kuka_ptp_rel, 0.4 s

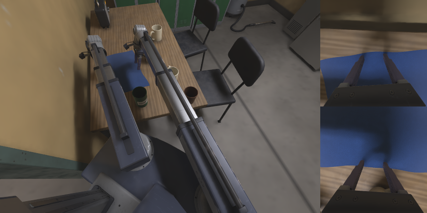R joints -52 224 236 13 -90 89, 543 537 18, -17 13 -98, 61 79 0, 58. L joints 56 82 108 -13 -90 -93, 343 689 18, -18 13 -98, 60 80 0, 58. Torso joints 502. Camera 16 36 694, 41 24 -88, 51 -86 0

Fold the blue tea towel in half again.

SET_torso({t1 -4.3})
